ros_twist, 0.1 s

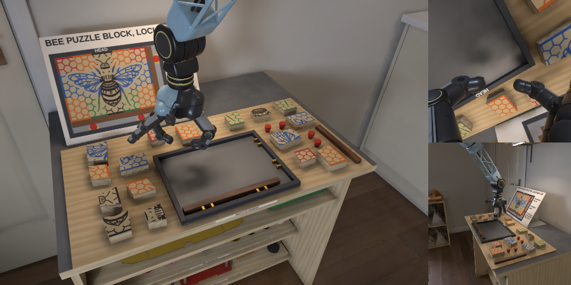R 807 -23 63, 3 2 -100, 82 57 4, 46, tips 0 -36 158, 30 124 158, 0 33 160, -30 123 159. Camera 263 371 591, 57 -54 -62, -68 -74 1

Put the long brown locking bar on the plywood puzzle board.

twist: {linear: {x: -0.228, y: -0.009, z: 0.007}, angular: {x: 0.00, y: 0.01, z: -1.24}}
gripper: {position: 0.046}
thumb: {thumb_x: 0.000, thumb_y: 0.000, thumb_z: 0.000}
index: {index_x: 0.000, index_y: 0.010, index_z: -0.012}
middle: {middle_x: 0.000, middle_y: 0.000, middle_z: 0.000}
ring: {ring_x: 0.000, ring_y: 0.000, ring_z: 0.000}
